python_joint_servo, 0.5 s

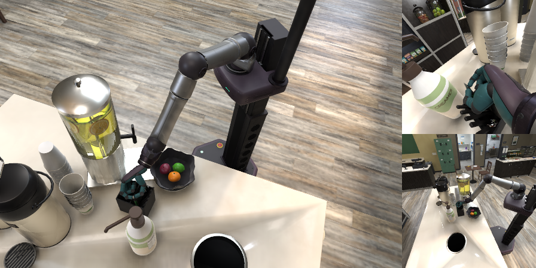R joints -25 74 -2 74 -18 -32 82, 696 355 168, 20 81 -56, 97 -26 -2, 0, tips 18 35 106, 19 55 108, 7 44 68, -10 41 61, -22 41 55. Torso joints 956. Camera 735 869 1282, -30 -51 -81, -90 43 7
arm.servo_j([-0.432, 1.283, -0.039, 1.294, -0.311, -0.554, 1.432])
arm.gripper.move(0.000)
arm.move_thumb(0.018, 0.035, 0.106)
arm.move_index(0.019, 0.055, 0.108)
arm.move_middle(0.007, 0.044, 0.068)
arm.move_ring(-0.010, 0.041, 0.061)
arm.move_little(-0.022, 0.041, 0.055)
torso.move(0.956)

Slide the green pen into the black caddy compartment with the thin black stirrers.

arm.servo_j([-0.428, 1.320, -0.038, 1.267, -0.307, -0.564, 1.426])
arm.move_thumb(0.018, 0.037, 0.105)
arm.move_index(0.019, 0.053, 0.107)
arm.move_middle(0.007, 0.044, 0.067)
arm.move_ring(-0.011, 0.042, 0.061)
arm.move_little(-0.021, 0.041, 0.055)
